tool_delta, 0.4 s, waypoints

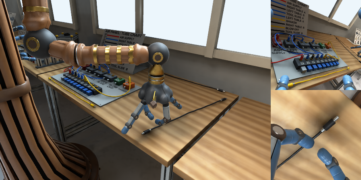R 77 463 652, 0 100 0, -58 0 81, 16, tips 0 -18 163, 146 0 158, 0 18 163, -146 0 158. L -664 261 1171, 98 -2 19, 5 -95 -32, 195, tips 0 110 179, 110 0 179, 0 -109 179, -109 0 179. Camera 505, 0 44 90, 100 0 0

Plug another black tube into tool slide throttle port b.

R499501498500501499495t500505500i500500500m500495500r500500500 L500500501500500500500t500501500i500500500m500500500r499500500
